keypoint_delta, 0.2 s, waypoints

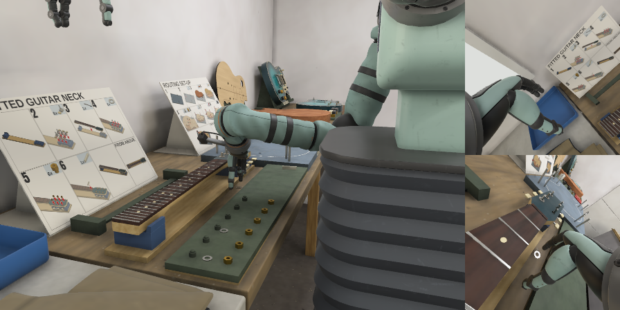R 10 319 1003, -7 100 -2, 33 4 94, 46, tips 13 -1 105, 12 78 105, 5 36 62. L -227 -60 630, 0 100 0, 94 0 -33, 70, tips 12 2 105, 18 -80 105, 3 -81 105. Base. Camera 329, 0 24 97, 100 0 0

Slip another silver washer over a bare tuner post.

R502500508507502510502500495t500507490i500495491m500500500 L500500500t500500500i500500500m500500500 B500500500
